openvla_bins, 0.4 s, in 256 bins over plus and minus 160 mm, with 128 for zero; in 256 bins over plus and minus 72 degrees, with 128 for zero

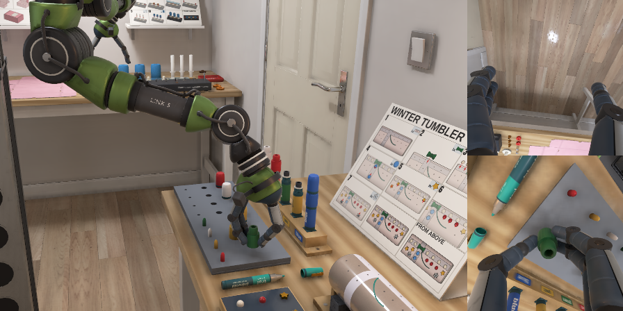R 42 166 984, -6 93 35, -89 -21 41, 16, tips 0 -17 144, 12 17 146, -12 16 146. L -478 -364 1859, -2 94 33, -93 10 -35, 126, tips 0 75 145, 12 -74 147, -12 -74 147. Base. Camera 519, 2 -94 -33

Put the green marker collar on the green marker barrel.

128 121 125 128 128 128 2 128 128 128 128 128 128 128 128 128 128 128 128 128 128 128 255 128 128 128 128 128 128 128 128 128 128 128 128
